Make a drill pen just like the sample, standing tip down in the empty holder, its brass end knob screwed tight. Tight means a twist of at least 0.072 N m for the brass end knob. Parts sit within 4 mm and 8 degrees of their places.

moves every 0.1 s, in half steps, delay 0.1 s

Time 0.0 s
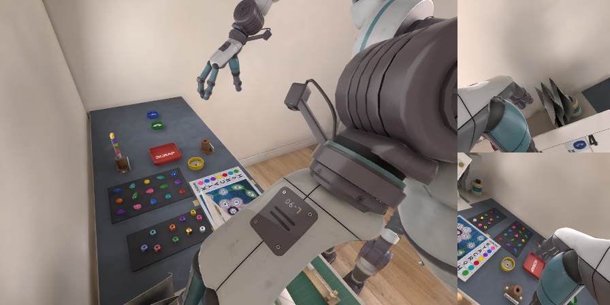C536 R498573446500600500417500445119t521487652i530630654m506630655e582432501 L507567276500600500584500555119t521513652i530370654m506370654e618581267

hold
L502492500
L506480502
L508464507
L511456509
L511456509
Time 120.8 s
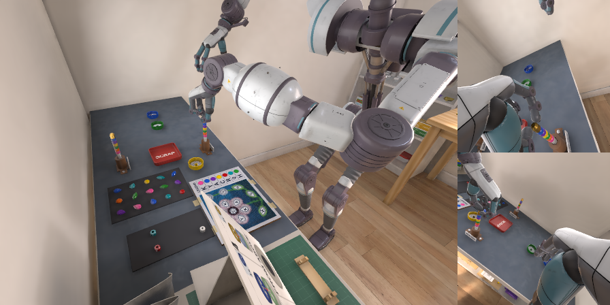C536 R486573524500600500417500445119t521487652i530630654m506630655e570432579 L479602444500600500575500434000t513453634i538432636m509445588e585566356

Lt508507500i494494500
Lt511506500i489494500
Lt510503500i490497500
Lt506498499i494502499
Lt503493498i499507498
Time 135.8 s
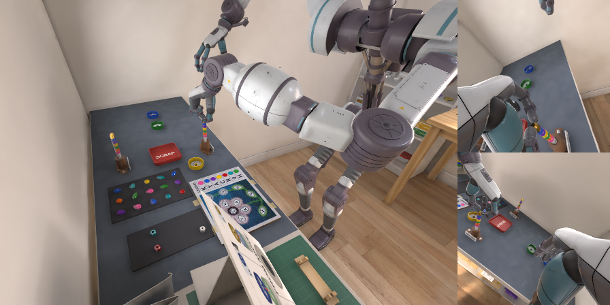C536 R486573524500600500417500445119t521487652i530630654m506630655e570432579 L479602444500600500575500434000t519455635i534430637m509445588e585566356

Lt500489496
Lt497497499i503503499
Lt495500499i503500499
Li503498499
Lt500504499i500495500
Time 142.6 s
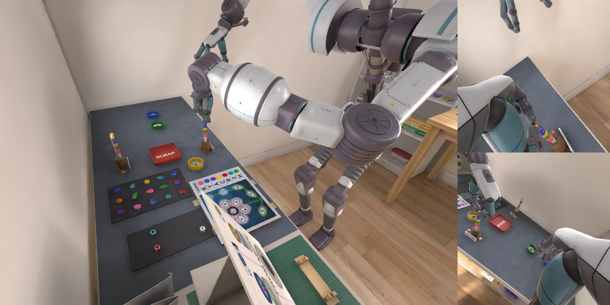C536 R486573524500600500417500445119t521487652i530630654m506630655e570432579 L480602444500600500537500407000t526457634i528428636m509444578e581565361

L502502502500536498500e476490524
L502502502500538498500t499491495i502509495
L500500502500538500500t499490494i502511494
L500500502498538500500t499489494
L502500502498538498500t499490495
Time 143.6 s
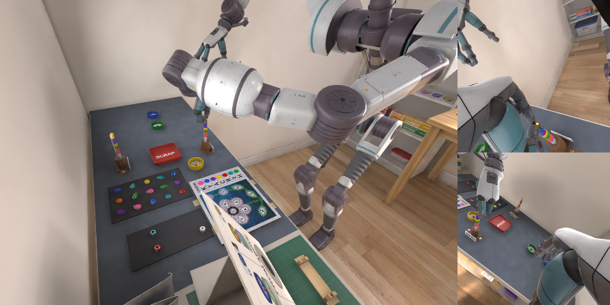C536 R486573524500600500417500445119t521487652i530630654m506630655e570432579 L480602446500600501472501404000t526456633i527429636m509444578e569561376

L502502500498512500500
L502502500498512500500e491488511
L500502500500512500500
L500502500500518500500e487476511
L500502500500528500500e479462519
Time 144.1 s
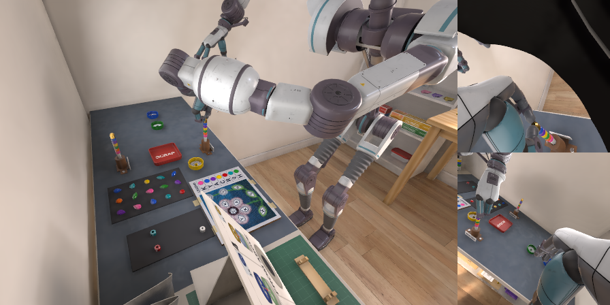C536 R486573524500600500417500445119t521487652i530630654m506630655e570432579 L480602446500600501461501408000t525456634i527429636m509444578e567558379

L500502500498530500500e478460523
L502502500498522498500
L502502500500516500500e489484513
L500502500500514500500
L500502498500512500500e491484511
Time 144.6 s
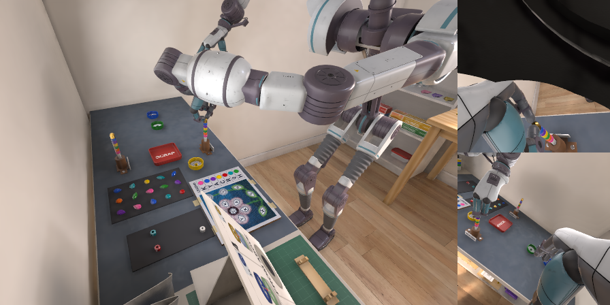C536 R486573524500600500417500445119t521487652i530630654m506630655e570432579 L480602446500600501442500418000t526456634i527429636m509444578e563551384

L502502500500512500500
L500502500498510500500
L500500500500498500500
Lt498483490
hold
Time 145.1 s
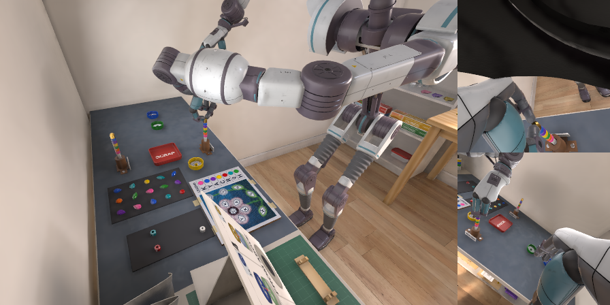C536 R486573524500600500417500445119t521487652i530630654m506630655e570432579 L480602446500600501439501421000t527456634i527429636m509444578e561549386

hold
hold
Lt499487493i503513492
Lt500496498i501505498
Lt500501500i500499500
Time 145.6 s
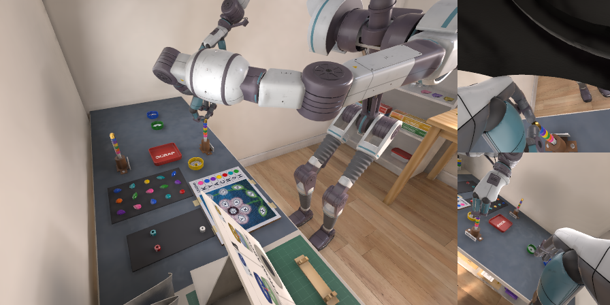C536 R486573524500600500417500445119t521487652i530630654m506630655e570432579 L480602446500600501439501421000t526456634i527429636m509444578e562549385

hold
Lt500501500
Lt500502500i499498500
Lt499504500i499496500m500501505
Lt498504500i499495500m500502509
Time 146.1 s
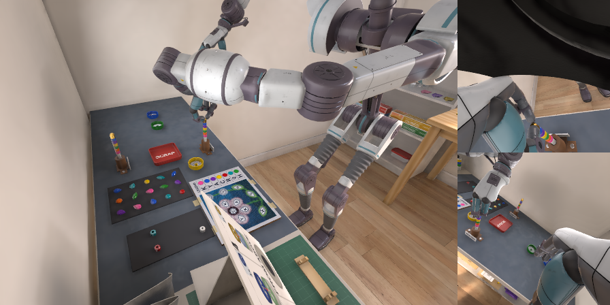C536 R486573524500600500417500445119t521487652i530630654m506630655e570432579 L481602446500600501439501421002t526458634i527427636m509444578e562549385

Li500496499m500502509
Lm500500508
Lm500499506
hold
L500498500
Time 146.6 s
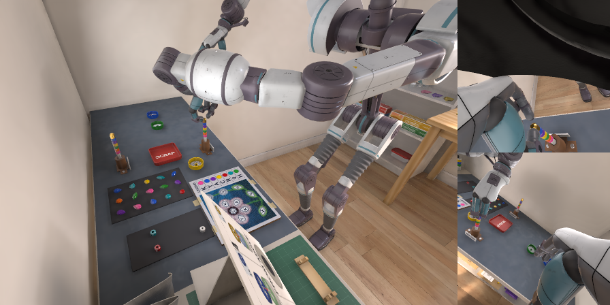C536 R486573524500600500417500445119t521487652i530630654m506630655e570432579 L481602446500600501439501421007t524462634i527422635m509446591e562549385

L500482500e498476496
L500462500e497454492
L502442496e497434486
L507438488e501440480
L520436465e517454457
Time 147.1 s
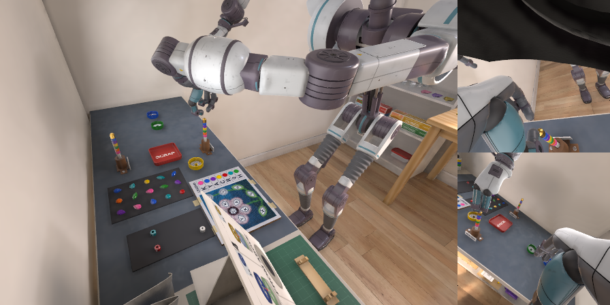C536 R486573524500600500417500445119t521487652i530630654m506630655e570432579 L481591445500600500439500421008t524462634i527422635m509446592e561537382

L536446444e532476436
L545458431e539482426
L547472431e543492429
L536482444e534494446
L525490464
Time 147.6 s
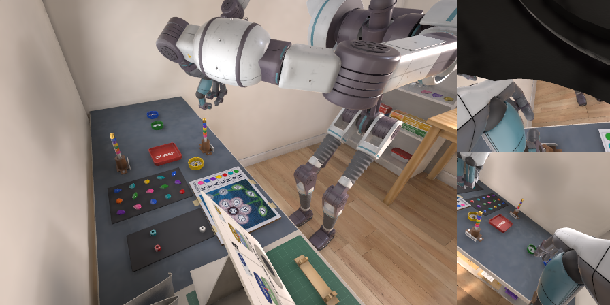C536 R486573524500600500417500445119t521487652i530630654m506630655e570432579 L491582430499600501439500421008t524462634i527422635m509446592e569533367

L511496483
hold
hold
hold
hold
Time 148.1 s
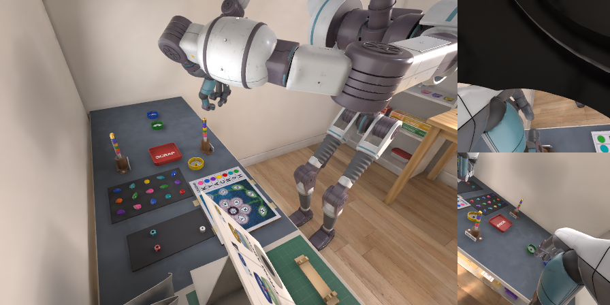C536 R486573524500600500417500445119t521487652i530630654m506630655e570432579 L493581427500600501439501421008t524462634i527422635m509446592e572532363

hold
hold
L500500500
hold
hold
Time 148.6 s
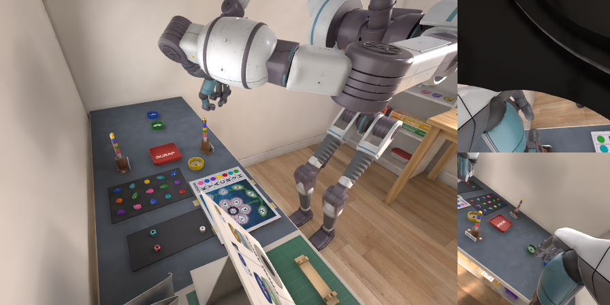C536 R486573524500600500417500445119t521487652i530630654m506630655e570432579 L493581427500600501439501421008t524462634i527422635m509446592e572532363

hold
hold
hold
hold
hold
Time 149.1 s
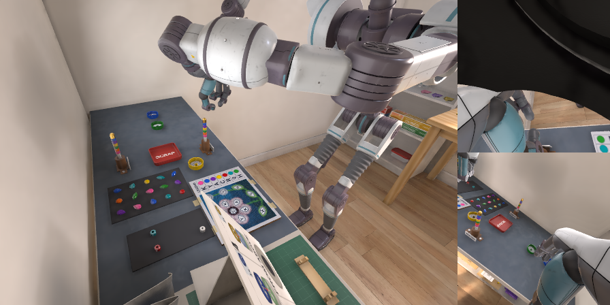C536 R486573524500600500417500445119t521487652i530630654m506630655e570432579 L493581427500600501439501421008t524462634i527422635m509446592e572532363

done
